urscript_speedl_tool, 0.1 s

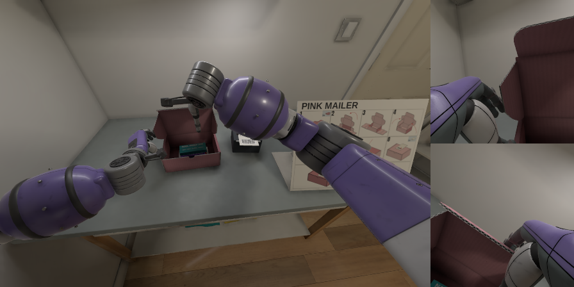R -65 264 444, -5 96 27, -17 -27 95, 91, tips 15 -6 125, 21 100 126, 4 100 125, -12 101 122. L -219 355 404, 16 73 66, 57 48 -67, 47, tips 16 -18 124, 21 -80 125, 4 -80 125, -13 -81 122. Base. Head -9 41. Camera 1237, 0 66 75, 100 0 0

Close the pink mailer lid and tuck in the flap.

speedl(in_tool([-0.003, -0.005, 0.001, 0.00, 0.00, 0.00]), a=5) # right
rq_move(8) # right
set_thumb([0.000, 0.000, 0.000]) # right
set_index([-0.001, 0.004, -0.010]) # right
set_middle([0.000, 0.000, 0.000]) # right
set_ring([0.000, 0.000, 0.000]) # right
speedl(in_tool([0.008, 0.003, 0.005, -0.09, 0.01, 0.27]), a=5) # left
rq_move(114) # left
set_thumb([0.001, 0.013, -0.001]) # left
set_index([0.000, 0.000, 0.000]) # left
set_middle([0.000, 0.000, 0.000]) # left
set_ring([0.000, 0.000, 0.000]) # left
set_base([0.000, 0.000, 0.00])
set_head([0.00, 0.00])
